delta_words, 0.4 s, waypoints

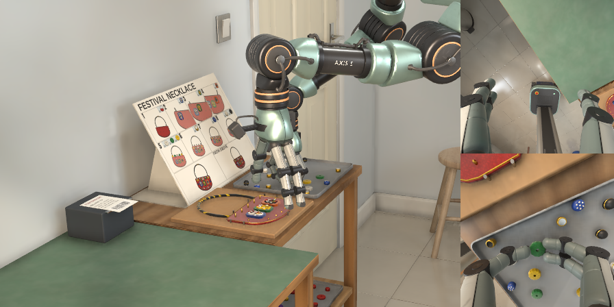R 126 680 1951, 0 100 0, -66 0 75, 17, tips 0 -18 129, 12 16 131, -12 16 131. L 59 455 1286, 0 100 0, -41 0 91, 126, tips 0 75 145, 12 -74 147, -12 -74 147. Base. Camera 699, -1 29 96, 100 4 0

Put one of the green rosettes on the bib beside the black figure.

R left 6 up 20 near 8 close 4t500502499i500498499m500498499 L right 0 B500500500
